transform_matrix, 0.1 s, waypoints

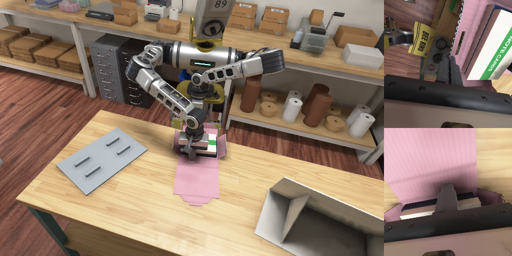R 487 9 15, 1 0 -100, 5 -100 0, 0. L 300 1 44, 24 1 -97, 97 4 24, 2. Base. Camera 1106 27 750, -73 -4 -68, -11 99 7
right matrix: 0.999 0.046 0.012 0.487 0.046 -0.999 0.004 0.009 0.013 -0.003 -1.000 0.015; gripper: 0.000
left matrix: -0.040 0.971 0.237 0.300 0.999 0.040 0.005 0.001 -0.005 0.237 -0.972 0.044; gripper: 0.002
base: 0.000 0.000 0.000

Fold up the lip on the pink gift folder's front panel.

right matrix: 0.999 0.048 0.002 0.485 0.048 -0.999 0.004 0.009 0.002 -0.004 -1.000 0.005
left matrix: -0.042 0.998 -0.037 0.299 0.999 0.042 0.001 0.001 0.002 -0.037 -0.999 0.028; gripper: 0.000
